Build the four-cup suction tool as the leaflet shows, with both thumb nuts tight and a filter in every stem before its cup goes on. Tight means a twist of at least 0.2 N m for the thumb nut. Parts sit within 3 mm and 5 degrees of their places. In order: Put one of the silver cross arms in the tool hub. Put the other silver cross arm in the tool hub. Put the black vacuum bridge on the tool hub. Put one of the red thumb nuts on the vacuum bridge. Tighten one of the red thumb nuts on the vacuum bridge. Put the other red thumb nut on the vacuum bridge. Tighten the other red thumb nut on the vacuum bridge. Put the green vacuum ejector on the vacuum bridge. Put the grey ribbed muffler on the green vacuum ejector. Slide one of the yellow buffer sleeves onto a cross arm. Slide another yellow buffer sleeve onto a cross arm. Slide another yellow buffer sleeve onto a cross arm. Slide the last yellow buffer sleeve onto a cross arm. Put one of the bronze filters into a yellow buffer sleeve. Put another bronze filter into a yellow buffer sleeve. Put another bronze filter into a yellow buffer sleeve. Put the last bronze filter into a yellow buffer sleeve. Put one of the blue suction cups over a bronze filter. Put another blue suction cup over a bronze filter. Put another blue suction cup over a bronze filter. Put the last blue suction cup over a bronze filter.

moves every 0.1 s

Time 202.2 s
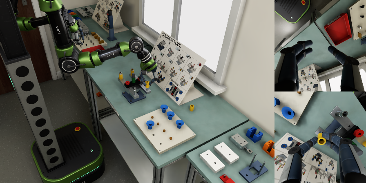C538 R515700526499600501404498528011t500486645i512513646m488516646e414659520 L406689632524596510517486597042t500530645i512471646m488471646e303647612

R500508500
R500508500
R499507500
R499507500
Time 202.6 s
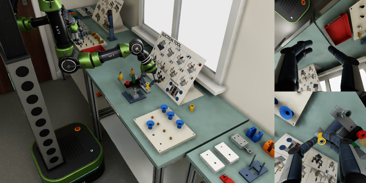C538 R515703526498600501404498529011t500486645i512513646m488516646e414659520 L406689632524596510517486597042t500530645i512471646m488471646e303647612

R499506500
R499506500
R499506500
R499506500
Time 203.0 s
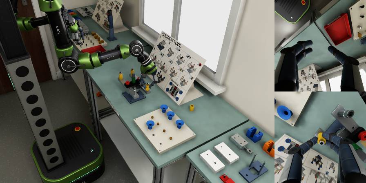C538 R515705527498600501404498529011t500486645i512513646m488516646e414659519 L406689632524596510517486597042t500530645i512471646m488471646e303647612

R499505500
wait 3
Rt500505498i500496499m500494498
Rt500501500i500500501m500500501
R500501499t500499500i500502500m500502500
Rt500497500i500503500m500503500
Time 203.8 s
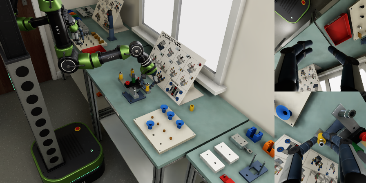C538 R515706527499600501404498528014t500485645i512514647m488517647e414659519 L406689632525596510517486597042t500530645i512471646m488471646e303647612

Rt500496500i500504500m500504500
Rt500492500i500508500m500507500
Rm500505500
R499499500m500502500
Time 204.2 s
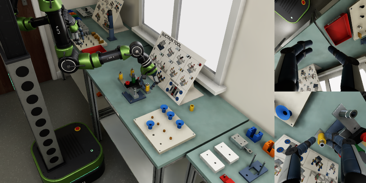C538 R515706526498600501404498528027t500478645i512521646m488523646e414659519 L406689632524596510517486597042t500530645i512471646m488471646e303647612

hold
hold
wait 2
R499490500
R500478501
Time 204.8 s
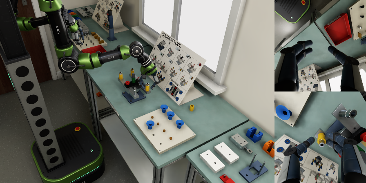C538 R515706527498600501404498529029t500476645i512523646m488523646e414659519 L406689632524596510517486597042t500530645i512471646m488471646e303647612

R505464504500499500500
R512457508500498500500
R526465516500497499500
R537479523500496499500
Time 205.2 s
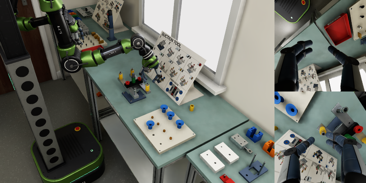C538 R518694529499600501404499527029t500476645i512523646m488523646e419658520 L406689632525596510517486597042t500530645i512471646m488471646e303647612

R543497527499495499500
R540510526499495499500
R528519520
R515521512500498499500
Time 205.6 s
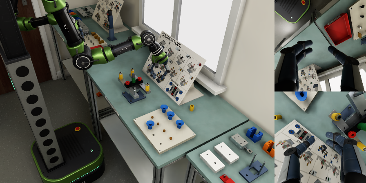C538 R531695536499600500402500522029t500476645i512523646m488523646e431656523 L406689632524596510517486597042t500530645i512471646m488471646e303647612

R505516506
hold
hold
hold
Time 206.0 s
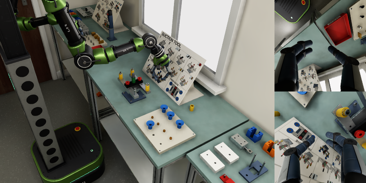C538 R533699538500600500402500521029t500476645i512523646m488523646e432656524 L406689632525596510517486597042t500530645i512471646m488471646e303647612

hold
B500499500
R499499499 B500492500
B500479500
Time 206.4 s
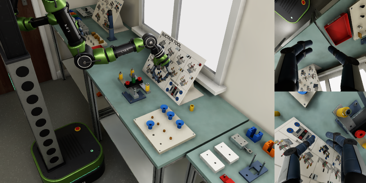C538 R533699538500600500402500521029t500476645i512523646m488523646e433656523 L406689632525596509517486598042t500530645i512471646m488471646e304647611

B500464500
B500452501
B500445501
B499443501
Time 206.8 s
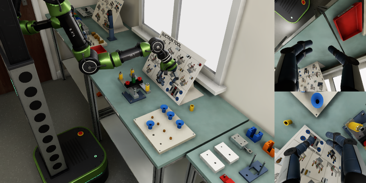C538 R543700523500600500402500521029t500476645i512523646m488523646e443656508 L416689617525596510517486597042t500530645i512471646m488471646e314647597

B499448500
B500458500
B500472500
B500487500
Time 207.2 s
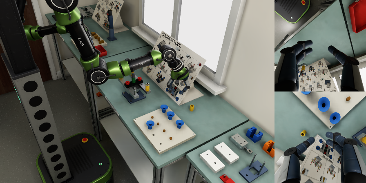C538 R554700507500600500402500521029t500476645i512523646m488523646e452656493 L426689600524597510517485597042t500530645i512471646m488471646e323647581

hold
hold
hold
hold
